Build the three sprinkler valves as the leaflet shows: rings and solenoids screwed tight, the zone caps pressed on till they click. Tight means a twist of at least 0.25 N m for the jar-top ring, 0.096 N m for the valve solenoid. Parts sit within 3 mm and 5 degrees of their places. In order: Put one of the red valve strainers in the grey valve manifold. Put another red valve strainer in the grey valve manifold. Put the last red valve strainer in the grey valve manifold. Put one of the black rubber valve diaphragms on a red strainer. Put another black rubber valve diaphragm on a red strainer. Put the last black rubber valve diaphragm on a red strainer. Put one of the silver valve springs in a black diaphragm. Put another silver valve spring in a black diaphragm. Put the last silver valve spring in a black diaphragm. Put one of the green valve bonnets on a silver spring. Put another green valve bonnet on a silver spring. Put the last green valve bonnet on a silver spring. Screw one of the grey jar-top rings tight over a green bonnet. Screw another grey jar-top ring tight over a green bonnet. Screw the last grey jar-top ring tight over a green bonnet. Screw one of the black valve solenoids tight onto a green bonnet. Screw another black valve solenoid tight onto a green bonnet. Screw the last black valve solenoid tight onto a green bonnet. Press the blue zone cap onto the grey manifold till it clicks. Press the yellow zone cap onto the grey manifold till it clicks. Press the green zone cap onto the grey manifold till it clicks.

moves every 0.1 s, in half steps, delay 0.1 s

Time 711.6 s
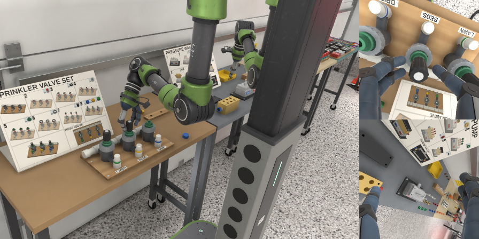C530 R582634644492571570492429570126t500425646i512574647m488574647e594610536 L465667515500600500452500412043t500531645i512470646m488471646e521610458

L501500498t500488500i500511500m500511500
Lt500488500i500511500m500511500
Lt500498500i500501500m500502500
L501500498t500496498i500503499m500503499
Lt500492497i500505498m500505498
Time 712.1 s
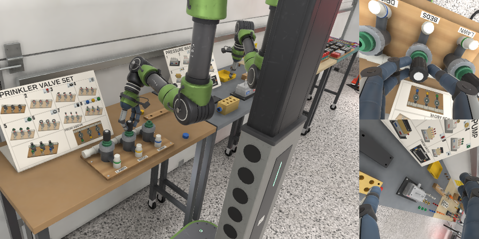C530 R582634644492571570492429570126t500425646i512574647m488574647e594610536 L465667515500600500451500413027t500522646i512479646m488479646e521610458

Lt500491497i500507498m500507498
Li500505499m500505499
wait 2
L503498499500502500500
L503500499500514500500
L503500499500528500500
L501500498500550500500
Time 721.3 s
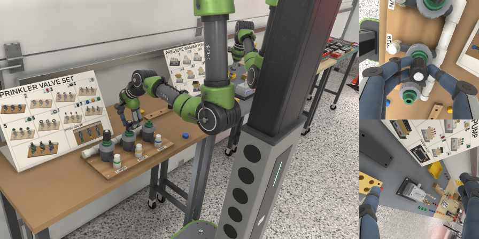C530 R582634644492571570492429570126t500425646i512574647m488574647e594610536 L465667515500600500418500558023t500521645i512482646m488481646e538605441

Lt500504500i500495500m500495500
Lt500509500i500491500m500491500
Lt500507500i500492500
Lt500504500
Lm500497500
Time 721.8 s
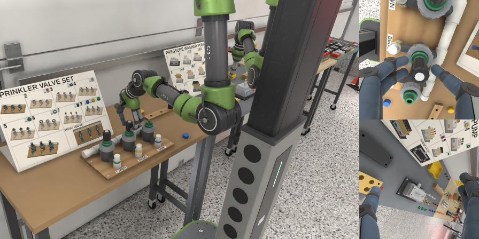C530 R582634644492571570492429570126t500425646i512574647m488574647e594610536 L465667514500600500418500558040t500530646i512473646m488473646e538605441

L501500498500498500500
L501500498500484500500
L501500498500464500500
L503500499500434500500
L501498498500408500500
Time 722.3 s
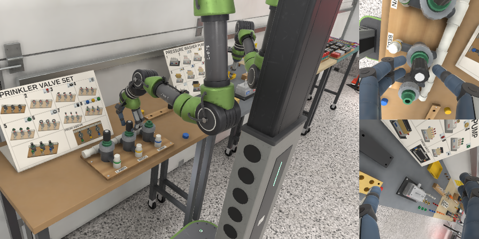C530 R582634644492571570492429570126t500425646i512574647m488574647e594610536 L465667514500600500414500551043t500531646i512471646m488470646e537606441

L500498500500384500500
L497498501500370500500
L497500501499362502500
L497498501499360502500
L498498499499372502500
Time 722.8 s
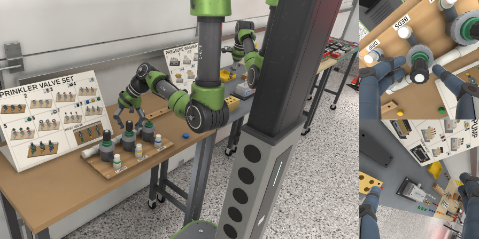C530 R582634644492571570492429570126t500425646i512574647m488574647e594610536 L465667514501600501403502476043t500531646i512471646m488470646e529608446

L500498500497388501500
L501498498497414501500
L501498498498438499500
L501498498498464499500
hold
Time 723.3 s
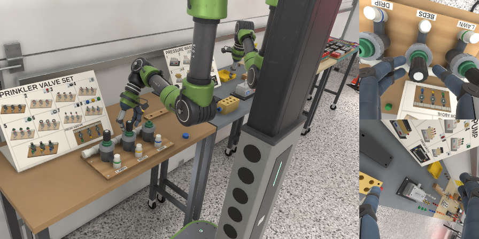C530 R582634644492571570492430571126t500425646i512574647m488574647e594610536 L465667514499600501445500417043t500531646i512471646m488470646e522610456

hold
hold
hold
Lt500496500i500503500m500504500
Lt500488500i500511500m500511500
L502500497t500488500m500511500
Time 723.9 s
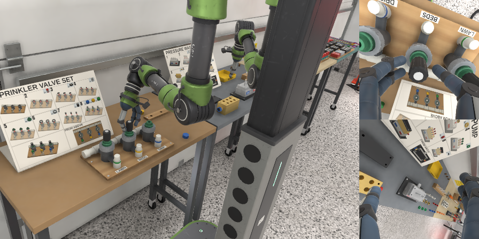C530 R582634644492571570492429571126t500425646i512574647m488574647e594610536 L465667515500600500451500413042t500530646i512471646m488471646e521610458

Lt500498499i500501500m500501500
Lt500495498i500503499m500503499
Lt500493497i500505498m500505498
Lt500491498i500507499m500507499
hold
